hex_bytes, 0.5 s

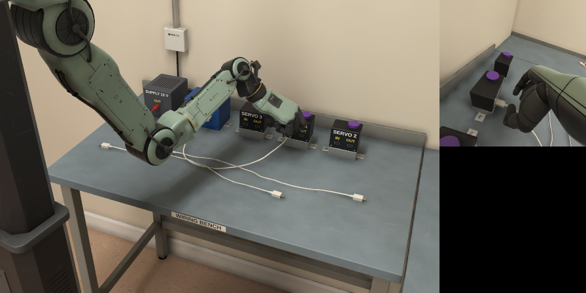R 201 778 1310, 18 94 29, 88 -2 -48, 14, tips 22 33 129, 23 80 131, 8 52 89, -13 48 79. Base. Camera 861, 0 54 84, 100 0 0

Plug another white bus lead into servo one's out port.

7336607E0887807691D858077D98007F4825801800800800800800800800800800
